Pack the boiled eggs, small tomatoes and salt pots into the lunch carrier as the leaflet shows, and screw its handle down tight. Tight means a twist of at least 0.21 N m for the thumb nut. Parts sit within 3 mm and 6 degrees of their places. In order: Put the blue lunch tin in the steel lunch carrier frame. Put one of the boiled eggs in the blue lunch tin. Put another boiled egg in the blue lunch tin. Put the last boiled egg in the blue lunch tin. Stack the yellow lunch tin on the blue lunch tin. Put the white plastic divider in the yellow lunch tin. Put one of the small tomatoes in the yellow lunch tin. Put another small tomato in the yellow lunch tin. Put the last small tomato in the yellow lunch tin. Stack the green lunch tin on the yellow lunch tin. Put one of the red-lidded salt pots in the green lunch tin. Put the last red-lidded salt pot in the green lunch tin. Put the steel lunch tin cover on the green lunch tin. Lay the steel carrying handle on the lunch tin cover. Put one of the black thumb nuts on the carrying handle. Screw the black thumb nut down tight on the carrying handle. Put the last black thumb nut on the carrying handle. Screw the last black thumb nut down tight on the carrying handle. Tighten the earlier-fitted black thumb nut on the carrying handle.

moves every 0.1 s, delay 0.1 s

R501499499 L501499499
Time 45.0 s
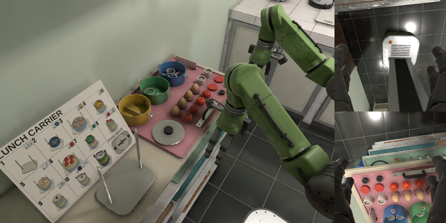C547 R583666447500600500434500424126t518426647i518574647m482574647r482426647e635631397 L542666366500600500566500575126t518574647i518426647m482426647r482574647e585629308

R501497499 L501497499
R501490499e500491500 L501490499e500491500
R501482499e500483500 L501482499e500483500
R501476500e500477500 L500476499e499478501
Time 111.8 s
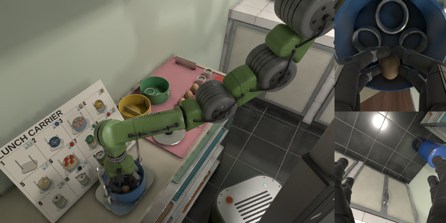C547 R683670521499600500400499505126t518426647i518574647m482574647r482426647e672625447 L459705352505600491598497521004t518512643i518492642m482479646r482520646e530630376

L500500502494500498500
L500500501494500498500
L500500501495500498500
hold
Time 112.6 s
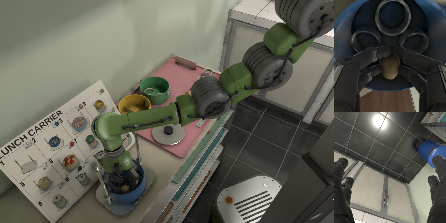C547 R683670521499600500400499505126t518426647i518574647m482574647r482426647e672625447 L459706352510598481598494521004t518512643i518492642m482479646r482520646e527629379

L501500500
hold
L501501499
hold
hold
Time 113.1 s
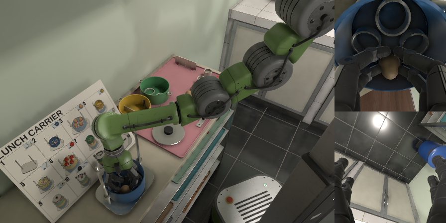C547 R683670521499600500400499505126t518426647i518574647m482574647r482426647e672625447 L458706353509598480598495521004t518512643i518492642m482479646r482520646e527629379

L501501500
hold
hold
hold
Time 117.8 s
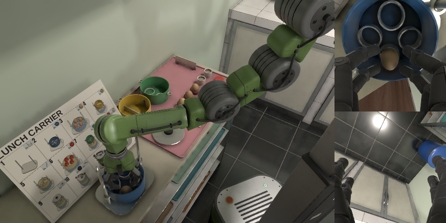C547 R683670521499600500400499505126t518426647i518574647m482574647r482426647e672625447 L459700352502600494598500521033t518526646i518477646m482476645r482524646e532631376

L501512499
L501509500
L502505500
Li500499500
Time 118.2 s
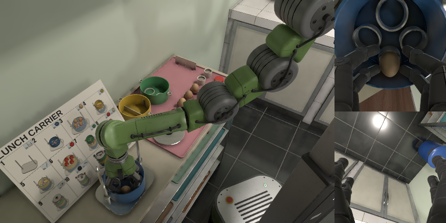C547 R683670521499600500400499505126t518426647i518574647m482574647r482426647e672625447 L459705351502600493598500520034t518526647i518475647m482476646r482524646e532631376

Lm500498501
Lr500503501
Lt500496500i500503500m500502500r500498500
Lt500491500i500509500m500508500r500492500
Lt500487500i500512500m500513500r500489500
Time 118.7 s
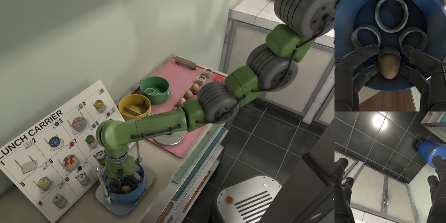C547 R683670521499600500400499505126t518426647i518574647m482574647r482426647e672625447 L459706351502600493598500520032t518524647i518476647m482475647r482523647e532632376

Lt500499499i500502499m500503499r500498499
Lt500499497i500504497m500509496r500492496
Lt500496496i500509495m500517493r500485493
Lt500490496i500514494m500521492r500481492
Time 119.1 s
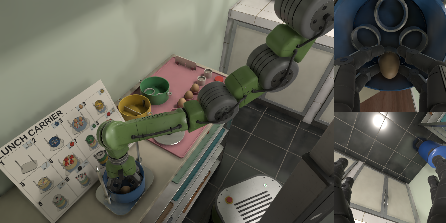C547 R683670521499600500400499505126t518426647i518574647m482574647r482426647e672625447 L460706351502600493598500520018t518517645i518484645m482476647r482521646e532632376

Lt500492497
Lt500496499i500506498
Li500501500
hold
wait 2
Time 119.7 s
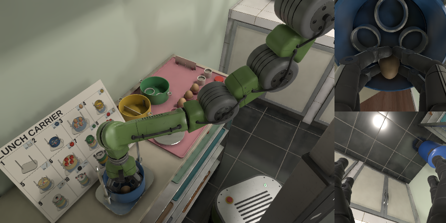C547 R683670521499600500400499505126t518426647i518574647m482574647r482426647e672625447 L460706351502600493598500520000t518509643i518495641m482477647r482520646e532632376

hold
hold
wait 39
L500498500499500499500
L500498500497500498500
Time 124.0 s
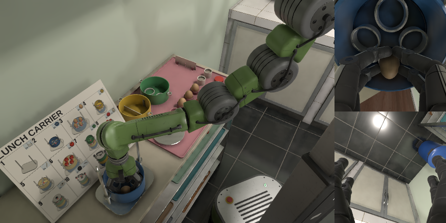C547 R683670521499600500400499505126t518426647i518574647m482574647r482426647e672625447 L460706351502600493598500520000t518509643i518495641m482477647r482520646e532632376

L500499501495500497500
L500500502494500496500
L499500502494500496500
L500500501495500496500
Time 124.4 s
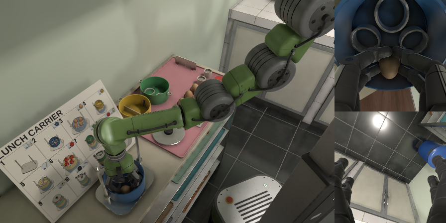C547 R683670521499600500400499505126t518426647i518574647m482574647r482426647e672625447 L459706351507599486598496521000t518509643i518495641m482477647r482520646e530631378

L500500501496500498500
L501501500498500499500
hold
hold
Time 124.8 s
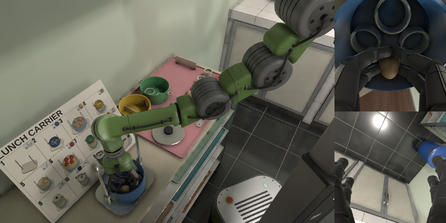C547 R683670521499600500400499505126t518426647i518574647m482574647r482426647e672625447 L459706352510598481598494521000t518509643i518495641m482477647r482520646e527629379

L501500500
hold
hold
hold
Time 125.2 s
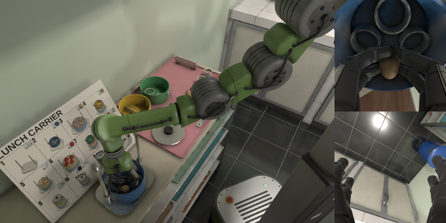C547 R683670521499600500400499505126t518426647i518574647m482574647r482426647e672625447 L459706352510598481598494521000t518509643i518495641m482477647r482520646e527629379

L502499500
hold
L501501500
hold
hold
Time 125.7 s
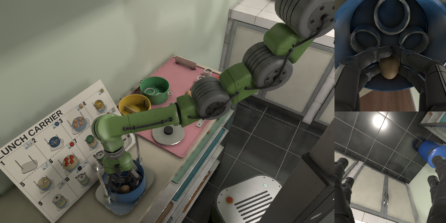C547 R683670521499600500400499505126t518426647i518574647m482574647r482426647e672625447 L459706352510598481598494521000t518509643i518495641m482477647r482520646e527629379

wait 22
Lt500502500i500498500m500517494r500485495
Lt500504501i500495502m500513496r500489497
Lt500506502i500492503m500510497r500491498
Lt500506502i500492503m500508497r500493498
